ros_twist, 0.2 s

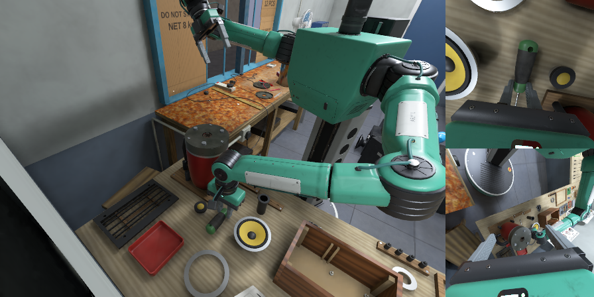R 487 -188 432, -19 54 -82, -28 77 58, 110. L 622 164 19, 0 0 -100, 46 -89 0, 26. Base. Camera 837 516 602, -39 -69 -61, -88 46 4

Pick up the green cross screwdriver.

right_twist: {linear: {x: 0.002, y: 0.000, z: -0.002}, angular: {x: 0.00, y: 0.00, z: 0.00}}
right_gripper: {position: 0.110}
left_twist: {linear: {x: 0.003, y: 0.002, z: 0.007}, angular: {x: 0.00, y: 0.00, z: 0.00}}
left_gripper: {position: 0.000}
cmd_vel: {linear: {x: 0.000, y: 0.000}, angular: {z: 0.00}}
